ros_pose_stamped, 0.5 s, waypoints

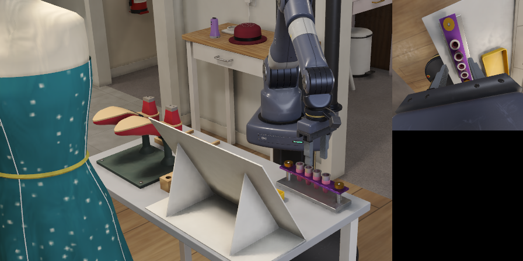R 520 213 918, 0 0 -100, 86 -50 0, 50. Camera 2017 480 1663, -85 -35 -40, -36 93 -6
pose: {position: {x: 0.5204, y: 0.2128, z: 0.9183}, orientation: {x: 0.867, y: 0.498, z: 0.002, w: 0.000}}
gripper: {position: 0.0501}

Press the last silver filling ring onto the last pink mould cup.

pose: {position: {x: 0.4519, y: 0.1797, z: 0.9640}, orientation: {x: 0.867, y: 0.498, z: 0.001, w: 0.000}}
